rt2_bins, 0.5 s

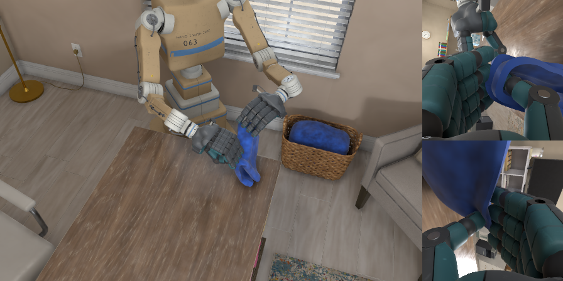R 863 -209 954, 72 58 -37, 27 26 93, 1, tips 0 -25 177, 43 2 183, 14 2 183, -14 2 183, -43 2 183. L 768 -89 984, 26 -93 -26, -34 17 -93, 2, tips 0 19 180, 43 -8 184, 14 -8 184, -14 -8 184, -43 -8 184. Camera 1728 -751 2145, -61 31 -73, 45 89 0

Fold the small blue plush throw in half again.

0 130 125 129 128 128 122 255 128 128 128 128 128 128 128 128 128 128 128 128 128 128 128 131 126 133 123 127 109 255 128 128 128 128 128 128 128 128 128 128 128 128 128 128 128
